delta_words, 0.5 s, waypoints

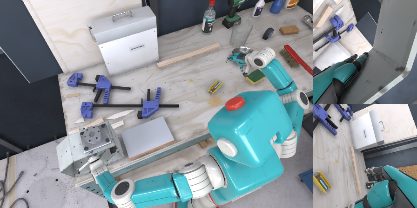R 320 672 630, 8 96 28, -73 -14 66, 63, tips 10 -8 81, 14 69 82, 3 70 83, -8 70 80, -19 69 68. L -343 690 294, -34 -89 32, 24 -41 -88, 32, tips 45 -58 57, 23 -96 62, 4 -103 65, -15 -97 63, -32 -81 55. Camera 2014, -5 84 54, 100 6 0

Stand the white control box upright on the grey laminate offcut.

R right 0 tipaway 0t500500500i500500500m500500500r500500500l500500500 L left 1 up 25 away 1 tipright 1 open 2t500501502i500500499m500499500r500500500l499511509
